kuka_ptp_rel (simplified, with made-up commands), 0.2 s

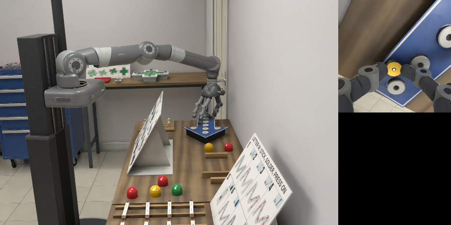R joints -44 83 -29 30 5 86 141, 669 455 69, -2 -2 -100, -73 -68 3, 18, tips 0 -23 175, 30 96 176, 0 19 178, -30 96 175. Torso joints 862. Base. Camera 873 -1678 700, -20 94 -28, 98 20 -3

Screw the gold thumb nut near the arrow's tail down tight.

PTP_REL {A1 -0.30, A2 -0.69, A3 0.06, A4 1.13, A5 0.14, A6 -0.46, A7 -0.24}
GRIP(22.2)
SET_thumb({thumb_x 0.0, thumb_y -4.4, thumb_z 0.6})
SET_index({index_x 0.0, index_y 1.0, index_z -0.3})
SET_middle({middle_x 0.0, middle_y 6.1, middle_z 1.3})
